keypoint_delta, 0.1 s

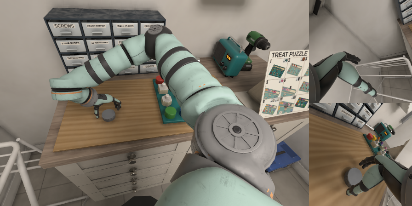R -158 449 375, 0 100 0, 79 0 61, 72, tips 13 -3 104, 20 81 105, 5 82 105. L -468 121 31, 0 100 0, 78 0 -62, 81, tips 13 10 103, 18 -89 104, 3 -90 105. Base. Head -52 42. Camera 490, 6 71 70, 100 -8 0

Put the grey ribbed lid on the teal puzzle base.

R499513500515501511487501489t500511500i500489500m500490500 L500500500 B500500500 E501500
